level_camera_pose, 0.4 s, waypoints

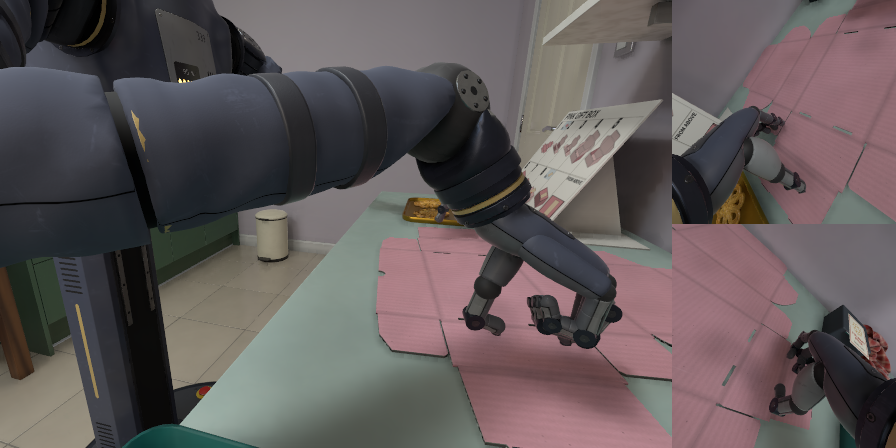R 179 186 266, -3 100 0, 98 3 -21, 27, tips 16 18 107, 16 76 107, 6 44 74, -10 40 66, -22 40 60. L 253 169 619, -5 100 2, -77 -6 64, 93, tips 15 7 124, 21 -101 126, 4 -101 125, -13 -102 122, -28 -100 105. Base. Camera 1011, 0 27 96, 100 -1 0
R545547316497600500598503479027t500500500i500500500m500500500r500500500l500500500 L563542405495600502423494564093t500500500i500500500m500500500r500500500l500500500 B500500500

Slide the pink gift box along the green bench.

R553546308491600502597509479027t500501500i499500500 L567542411493600503409492542093t501500500l500499500
